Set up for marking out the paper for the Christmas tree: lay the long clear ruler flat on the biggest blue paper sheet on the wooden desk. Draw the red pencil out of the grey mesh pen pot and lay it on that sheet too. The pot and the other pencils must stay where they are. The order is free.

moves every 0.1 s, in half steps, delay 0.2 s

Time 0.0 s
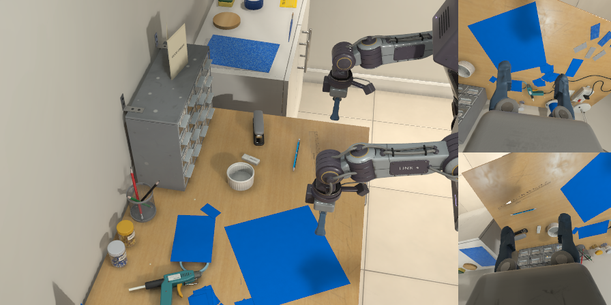C545 R573773565500600500479500402072e641717566 L552776465500600501479501402072e619716459

hold
B505501506
B517503521
B531505538
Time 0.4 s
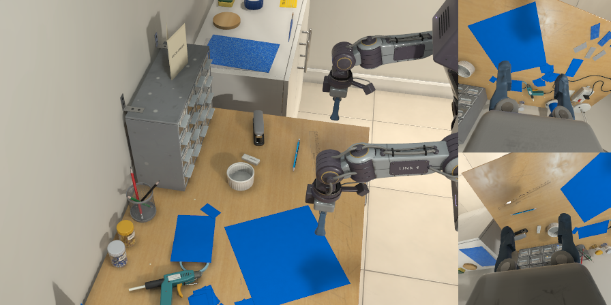C545 R573773564500600500479500402072e641717566 L552776465500600501479501402072e619716459

B541507549
B541508549
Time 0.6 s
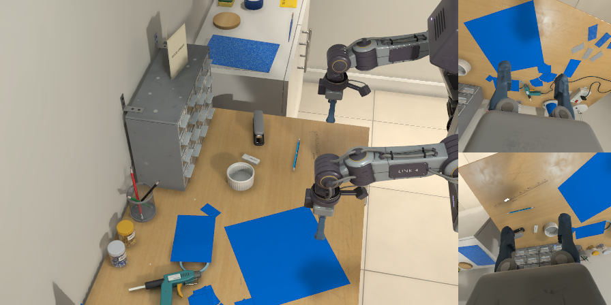C545 R567774561500600500483500401072e636717565 L550777461500600501483501402072e617716458

B532506539
B517503521
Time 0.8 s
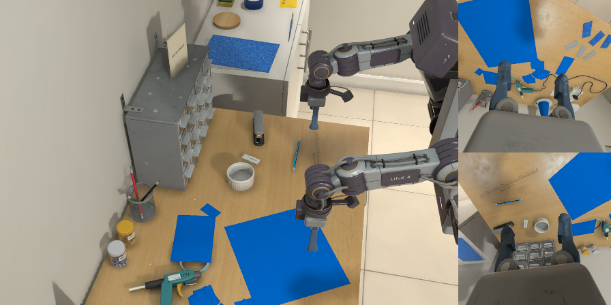C545 R553773553500600500491500400072e624717563 L543776452500600501490501400072e612716455

hold
hold
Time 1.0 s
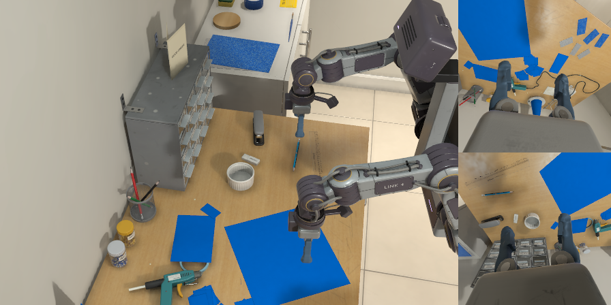C545 R544773546500600500496500400072e612717560 L540776445500600501496501400072e608716451

hold
hold
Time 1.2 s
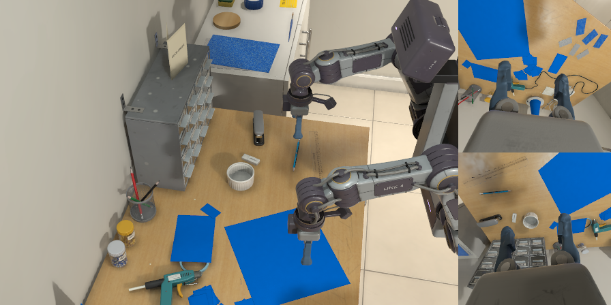C545 R544773547500600500496500400072e610717559 L540776445500600501496501400072e607716451

hold
hold
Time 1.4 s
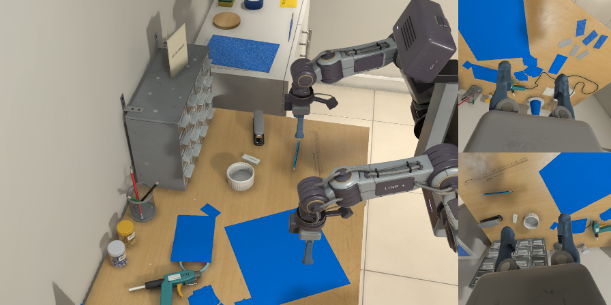C545 R544773547500600500496500400072e611717559 L540776446500600501496501400072e607716451

R503508505500506500494
R505516513500512500488
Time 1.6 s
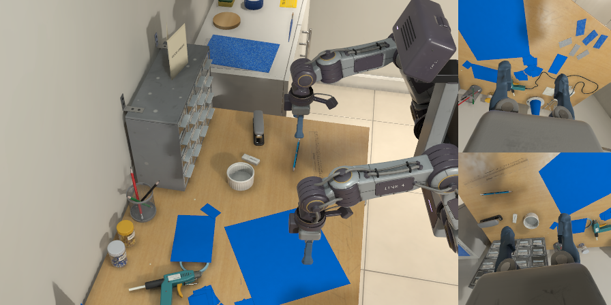C545 R544773547500600500496500400072e611717559 L540776446500600501496501400072e607716451

R513530526500522500500
R518542537500530500486
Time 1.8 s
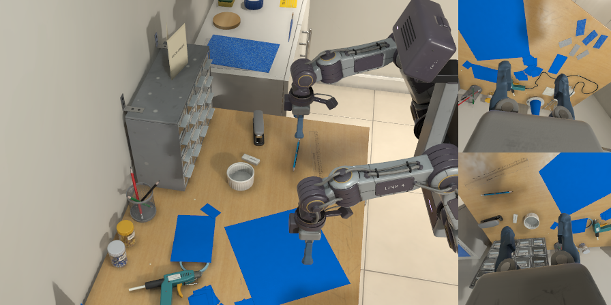C545 R544774547500600500494500400071e611717560 L540776445500600501496501400072e607716451

R522552544500538500500
R521558548500544500493
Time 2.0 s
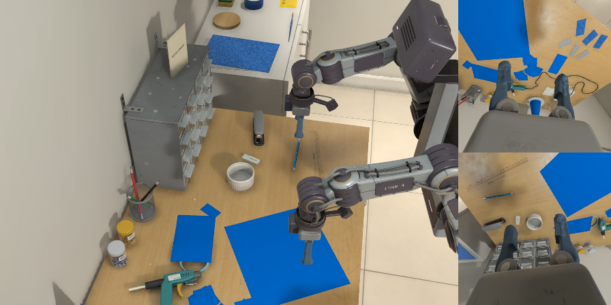C545 R545777549500600500488500401057e611716561 L540776445500600501496501400072e607716451

R521560550500546500500
R523560550500546500491
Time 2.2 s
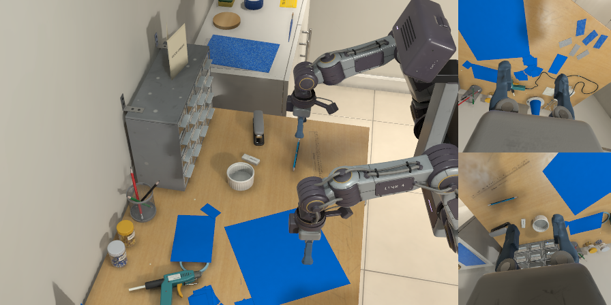C545 R547781553500600500476500403053e612716563 L540776445500600501496501400072e607716451

R523558550502544499500
R523558550502544499492
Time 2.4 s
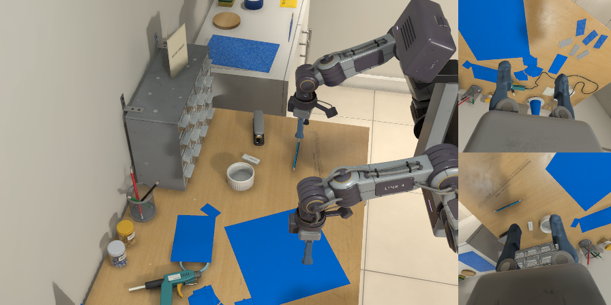C545 R549786557500600500463500407046e612716566 L540776445500600501496501400072e607716451

R523560550500544500500
R521560550500546500492
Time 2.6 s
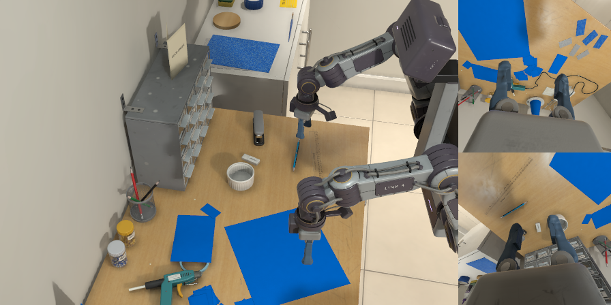C545 R551792562500600500451500413039e613716569 L540776445500600501496501400072e607716451

R521560550500544500500
R524560552500544500492
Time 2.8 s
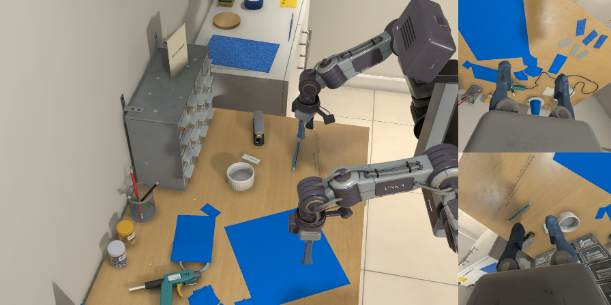C545 R553797566500600500440500420034e612716572 L540776445500600501496501400072e607716451

R526560551500544500500
R526560551500546500492
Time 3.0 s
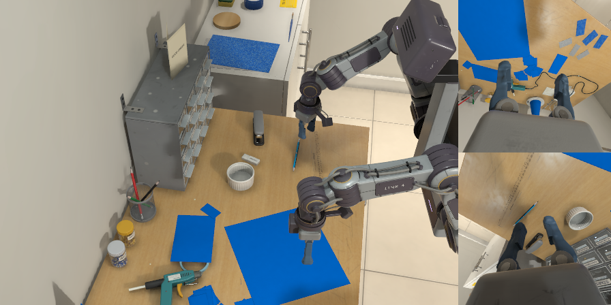C545 R555802570500600500430500428027e612717575 L540776445500600501496501400072e607716451

R523562550502546499500
R523562550502546499492
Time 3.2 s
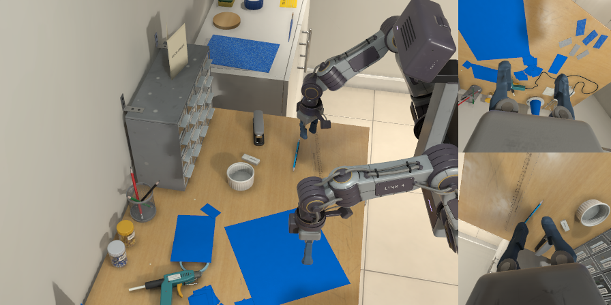C545 R557807574500600500421500438021e611718579 L540776445500600501496501400072e607716451

R523562550500544500500
R524560552500544500495
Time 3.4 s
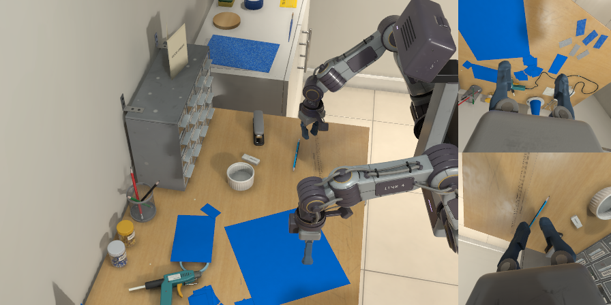C545 R559812579501600500414500449015e610720582 L540776445500600501496501400072e607716451

R524560554501544502500
R524560552501544502494
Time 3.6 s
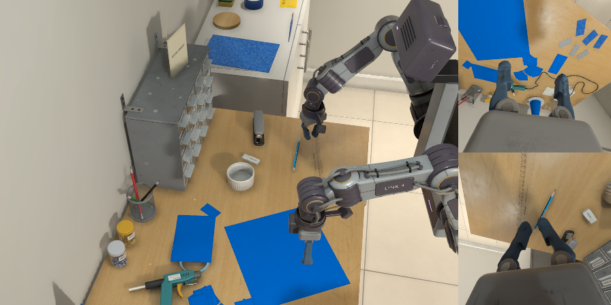C545 R560816582501600500409501458011e609722586 L540776445500600501496501400072e607716451

R524562552500544500500
R523564550500542500500
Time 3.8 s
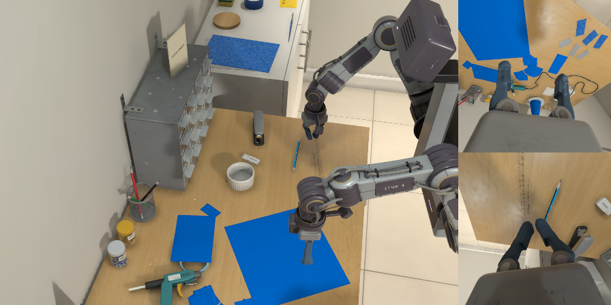C545 R563823588500600500404500474003e608724589 L540776445500600501496501400072e607716451

R520568546502536499500
R519574541502526499500
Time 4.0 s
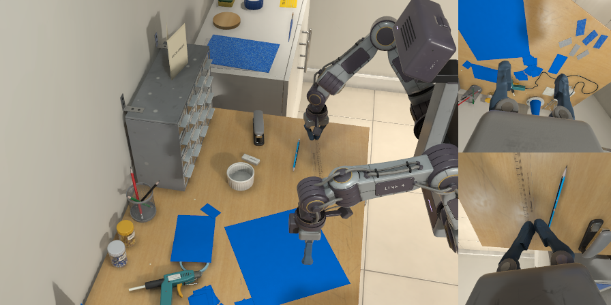C545 R565828592500600499401500486000e607727593 L540776445500600501496501400072e607716451

R514576531500516500500
R510574524501508502500
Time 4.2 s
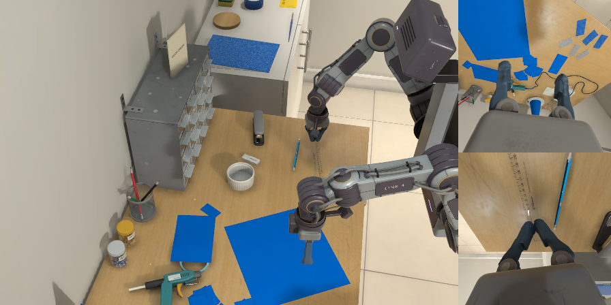C545 R566834596501600500400501497000e606730596 L540776446500600501496501400072e607716451

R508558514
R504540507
